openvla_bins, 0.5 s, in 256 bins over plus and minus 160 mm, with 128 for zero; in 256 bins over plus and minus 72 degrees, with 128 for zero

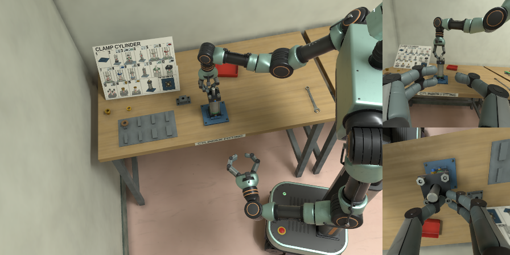R 86 -189 1639, 9 54 84, -99 10 4, 2, tips 0 -10 146, 12 8 146, -12 11 147. L 202 110 1387, -17 -87 46, 98 -19 1, 29, tips 0 24 129, 12 -23 131, -12 -23 131. Base. Camera 2317, -9 -54 -84

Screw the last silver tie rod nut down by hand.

128 128 128 128 128 128 30 128 120 128 128 135 128 128 135 128 128 128 128 128 128 128 59 128 128 128 128 128 128 128 128 128 128 128 128
